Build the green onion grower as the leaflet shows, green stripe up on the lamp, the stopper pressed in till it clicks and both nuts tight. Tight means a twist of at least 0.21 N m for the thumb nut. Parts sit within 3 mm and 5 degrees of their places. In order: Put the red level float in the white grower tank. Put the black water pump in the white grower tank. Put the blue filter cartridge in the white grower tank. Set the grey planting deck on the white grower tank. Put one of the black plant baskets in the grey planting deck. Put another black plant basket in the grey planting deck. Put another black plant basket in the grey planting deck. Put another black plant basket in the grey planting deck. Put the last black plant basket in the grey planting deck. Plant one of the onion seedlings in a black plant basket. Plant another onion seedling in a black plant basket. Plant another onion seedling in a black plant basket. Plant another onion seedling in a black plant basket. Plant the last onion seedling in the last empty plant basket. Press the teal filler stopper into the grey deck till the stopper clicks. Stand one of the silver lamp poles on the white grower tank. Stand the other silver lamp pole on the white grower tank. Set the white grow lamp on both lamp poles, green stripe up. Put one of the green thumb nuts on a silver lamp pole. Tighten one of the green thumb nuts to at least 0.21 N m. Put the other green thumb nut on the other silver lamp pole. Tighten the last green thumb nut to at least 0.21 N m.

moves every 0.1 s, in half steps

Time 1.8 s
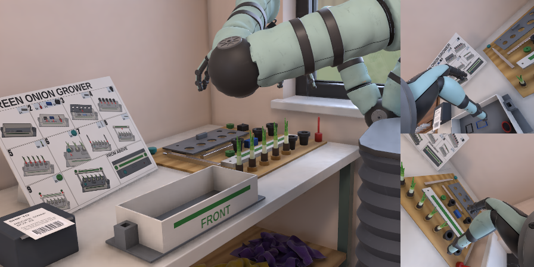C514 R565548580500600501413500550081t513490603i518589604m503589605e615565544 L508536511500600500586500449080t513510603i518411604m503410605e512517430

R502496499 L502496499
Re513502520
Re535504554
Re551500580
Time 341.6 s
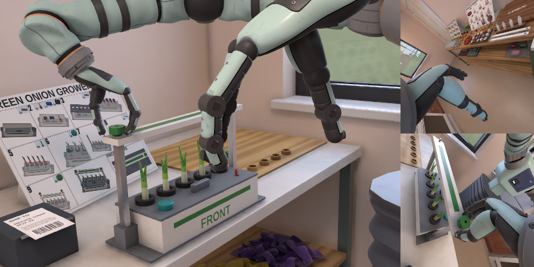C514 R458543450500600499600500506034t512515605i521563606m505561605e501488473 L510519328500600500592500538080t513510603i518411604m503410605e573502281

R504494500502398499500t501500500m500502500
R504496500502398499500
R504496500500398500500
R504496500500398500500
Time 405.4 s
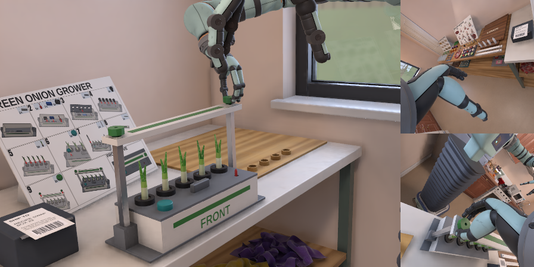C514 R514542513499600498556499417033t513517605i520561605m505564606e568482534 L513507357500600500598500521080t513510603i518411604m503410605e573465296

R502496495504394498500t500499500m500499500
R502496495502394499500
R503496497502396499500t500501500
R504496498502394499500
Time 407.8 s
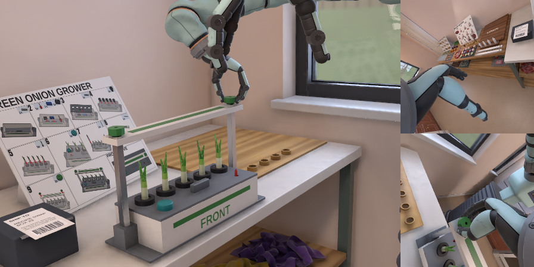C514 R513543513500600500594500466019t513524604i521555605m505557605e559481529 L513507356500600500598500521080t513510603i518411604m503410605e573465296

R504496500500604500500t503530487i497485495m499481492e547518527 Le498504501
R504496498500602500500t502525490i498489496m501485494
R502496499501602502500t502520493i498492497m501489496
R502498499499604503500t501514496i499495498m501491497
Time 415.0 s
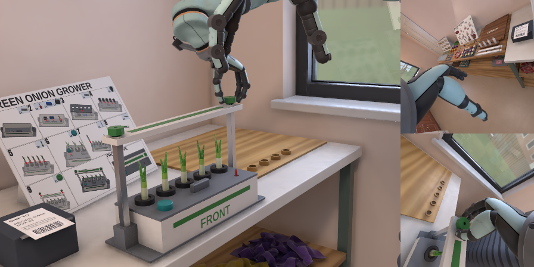C514 R513543512500600500594500534026t513518604i520557605m505556606e556477527 L513507356500600500598500521080t513510603i518411604m503410605e573465296

R504496500500602500500t502524493i499491497m500491495
R504496500500602500500t504537484i498485494m499484492e520534515 Le498504501
R504496500498602501500t505537482i498481493m499482491
R504496500498602501500t506537482i497480493m499481491
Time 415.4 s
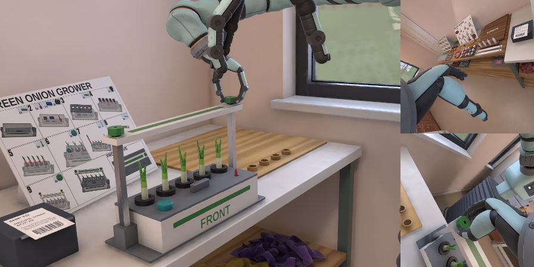C514 R514543513500600500590500457019t511523603i520556605m504555604e560484530 L513507356500600500598500521080t513510603i518411604m503410605e573465295

R504496500500604500500t506535483
R504496500501604502500t506532486i497482494m502484493
R505496498501602502500t505527489i498486495m504489495
R506496499499602503500t504520493i498488496m504493497
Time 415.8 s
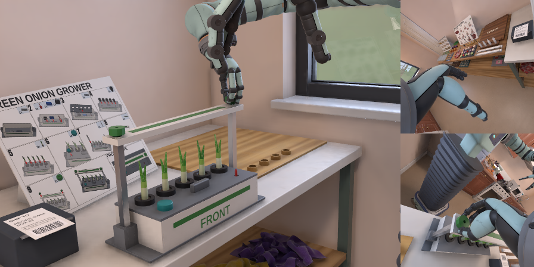C514 R514543512500600500532500405018t511524604i521557605m503552604e573484537 L513507356500600500598500521080t513510603i518411604m503410605e573465295

R507496501499596503500t503513496i497491497m502495498
R506496499499586503500t502508498i498493498m502497499
R505494498501562502500t501504499i499496499m501498499
R505494498500526500500t500501500i500499500m499499500
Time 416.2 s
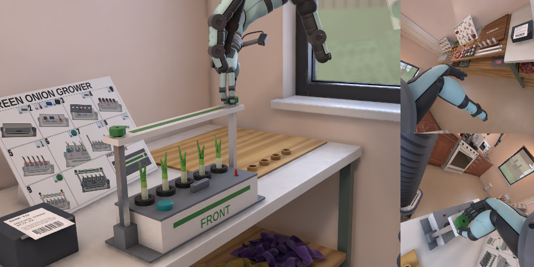C514 R514543512499600500470500405020t512523604i521559605m504554605e582466537 L513506356500600500598500521080t513510603i518411604m503410605e573465295

R504490498500480500500t500499500i500499500m499499500e496524506
R504488498501434502500i500501500m499500500e485584515
R504492498501406502500t500498500i500501500m500501499
R504498498502398499500t500497500i500502500m500502499
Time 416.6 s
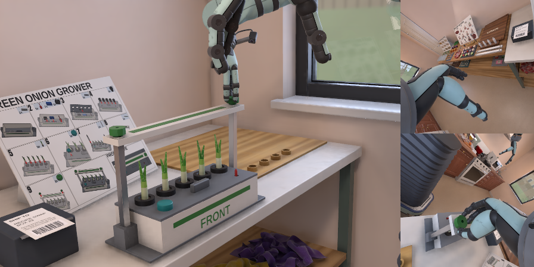C514 R514542512499600499509499400024t512522604i522561606m503555605e578478538 L513507356500600500598500521080t513510603i518411604m503410605e573465296

R503498497502396499500t500493500i499505499m501507499
R505496496502396499500t501494500i498505499m502508500
R505496496502396499500m502508500
R505496496502396499500i499500500m502504500
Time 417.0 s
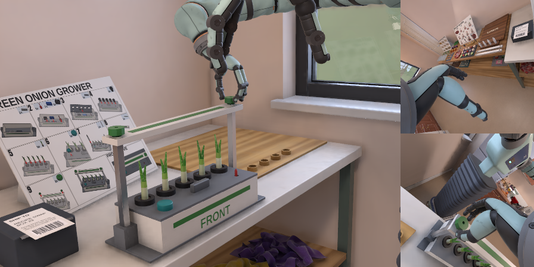C514 R514542513499600499578500437036t512516604i520567605m504563605e564484532 L513507356500600500598500521080t513510603i518411604m503410605e573465295

R505496498502396499500i500497501m501500501
R505496498502396499500
R505496498502396499500
R506496499502396499500t500500501
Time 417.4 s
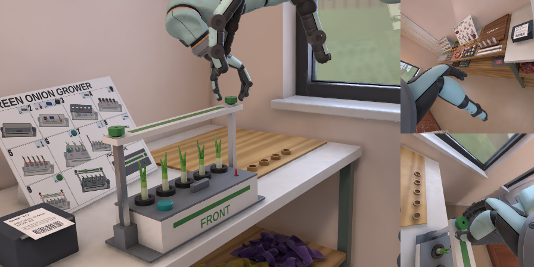C514 R513542512500600499599500512036t513516604i520564606m505564605e556479528 L513507356500600500598500521080t513510603i518411604m503410605e573465296

R504498500502396499500
R504502498500396500500
R503502497500420500500
R503500497500464500500
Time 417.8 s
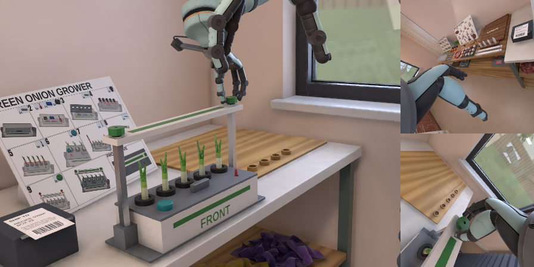C514 R513542512501600500566500575035t513516605i520564606m505564605e557474528 L513507356500600500598500521080t513510603i518411604m503410605e573465296

hold
hold
hold
R504498498500502500500t500506500i500493500m500495500
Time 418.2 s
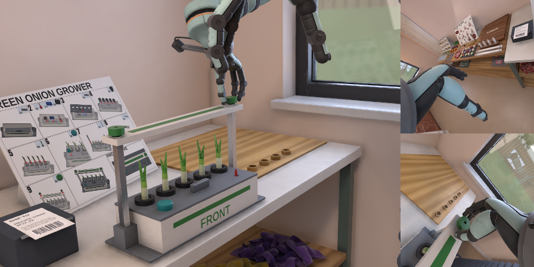C514 R513543512501600500563500577035t513516605i520564606m505564605e557474528 L513507356500600500598500521080t513510603i518411604m503410605e573465296

R504498500501510502500
R504498500501546502500t500506500i500493500m500495500
R502498499500582500500t500502500i500497500m500497500
R500498500500598500500t502516495i499491497m500493497
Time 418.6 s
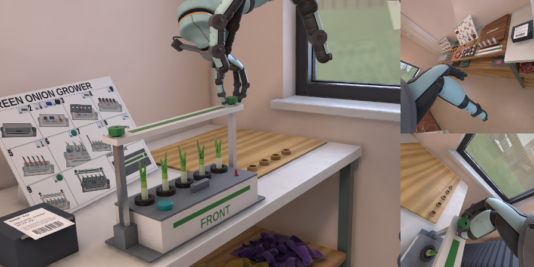C514 R513543512500600500586500552025t512520605i520557606m505559606e556476527 L513506356500600500598500521080t513510603i518411604m503410605e573465296

R502498499500602500500t504529488i498485494m500487494
R504496498500602500500t504532485i498484494m499484493
R504496498500602500500t504529488i498486495m499485494
R504494498500604500500t503528488i497485495m499483493e531532521 Le498504501
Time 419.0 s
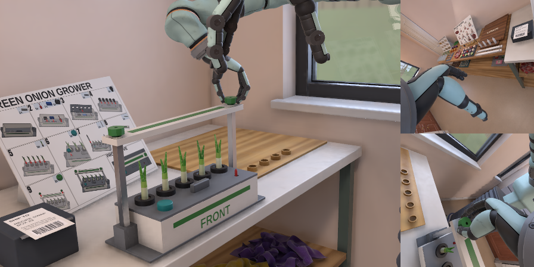C514 R513543513500600500597500475019t513525604i521554605m505558605e558482529 L513507356500600500598500521080t513510603i518411604m503410605e573465296

R505496498501602502500t503526489i497486495m500484494
R505496498501602502500t502522491i497488496m500487495
R502496499498604501500t501518493i498490497m499490496
R502496499498604501500t501515495i498492498m499491497
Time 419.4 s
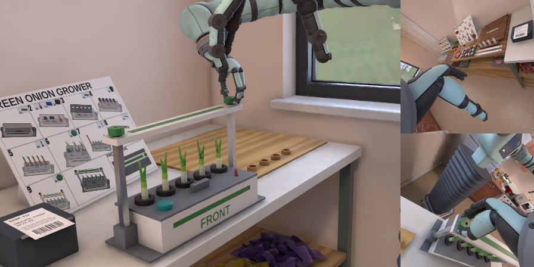C514 R514543513500600500550500413020t513524604i520554605m506558605e570485535 L513506356500600500598500521080t513510603i518411604m503410605e573466295

R503496497501602502500t501514496i499493498
R503496497501594502500
R504494498498586501500
R504494498498564501500t501508498i499497499m500496499
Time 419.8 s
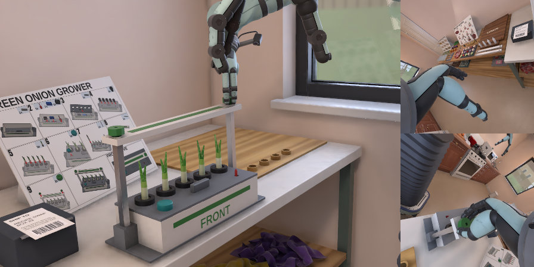C514 R514543512500600500480500402020t512523604i520554605m505558605e582471538 L513507356500600500598500521080t513510603i518411604m503410605e573466295

R501492497t501500500i499500500m500499500
R501490497501482502500t500499500i500501500m500501500
R504490498501442502500t500499500i500502500m500502500
R504494500500418500500t500499500i500502500m500502500
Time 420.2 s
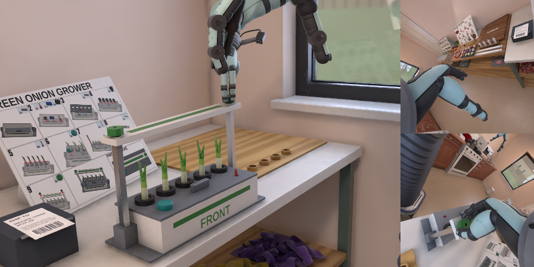C514 R514542512499600500487499401024t513521604i520556605m505559605e582474538 L513507356500600500598500521080t513510603i518411604m503410605e573466296

R504498498502404499500t500498500i500503500m500503500
R503498497502398499500t500494500i500506500m500505500
R502496495502396499500t500493500
R502496495502394499500t500496500i500504500m500502500
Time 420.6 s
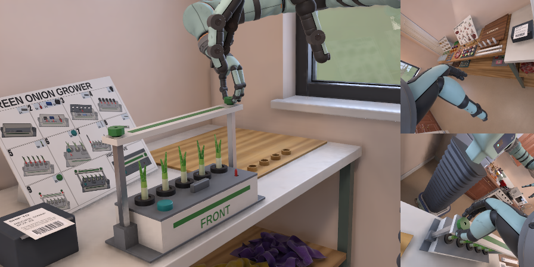C514 R514542513499600498559499419034t513516604i520561605m505564605e568485535 L513507356500600500598500521080t513510603i518411604m503410605e573466295

R503496497504394500500t500499500i500502500m500499500
R504494498503394501500
R504494498502394499500
R504496498504396498500
